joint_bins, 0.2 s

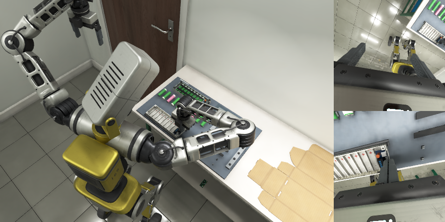R joints 104 52 -116 128 -92 73 90, 335 -186 59, 0 0 -100, -27 -96 0, 1. L joints 163 44 -126 85 -44 115 -145, 343 283 448, 0 0 -100, 0 -100 0, 110. Torso joints 378. Base. Camera -281 -384 1076, 54 25 -80, 44 -90 2

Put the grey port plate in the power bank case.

127 128 127 128 126 127 129 0 128 128 128 128 128 128 128 255 128 128 128 128
